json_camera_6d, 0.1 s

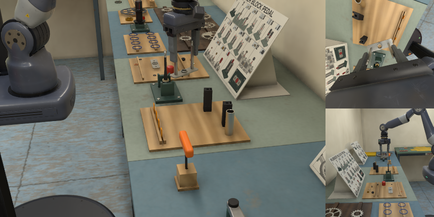R 60 -152 1121, 2 88 47, -78 31 -55, 68. Base. Camera 1456, -2 -88 -47
{"arm": {"position": [0.060, -0.152, 1.121], "rotation": [0.632, 0.356, -0.689, -0.775, 0.312, -0.550], "gripper": 0.068}, "base": [0.000, 0.000, 0.000]}

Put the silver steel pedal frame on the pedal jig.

{"arm": {"position": [0.053, -0.167, 1.136], "rotation": [0.732, 0.309, -0.607, -0.681, 0.357, -0.640], "gripper": 0.062}, "base": [0.000, 0.000, 0.000]}
